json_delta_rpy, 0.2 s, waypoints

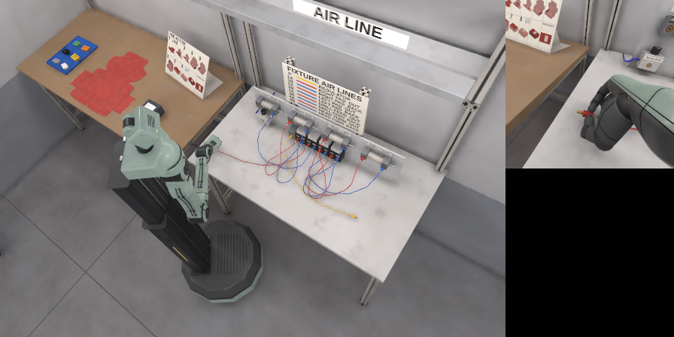R 85 471 21, -35 27 -90, 62 78 0, 1, tips 23 41 128, 25 68 131, 8 54 76, -13 52 67. Base. Camera 609 -826 1925, -12 50 -86, 99 -2 -15

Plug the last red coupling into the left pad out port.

{"arm": {"position": {"x": 6.1, "y": 0.3, "z": 10.0}, "rotation": {"roll": 0.6, "pitch": 0.4, "yaw": -1.5}, "grip": 0.00, "thumb": {"thumb_x": 0.7, "thumb_y": 5.4, "thumb_z": -2.1}, "index": {"index_x": 0.9, "index_y": -5.1, "index_z": -2.4}, "middle": {"middle_x": 0.0, "middle_y": -0.2, "middle_z": 0.6}, "ring": {"ring_x": 0.0, "ring_y": -0.8, "ring_z": 0.5}}}
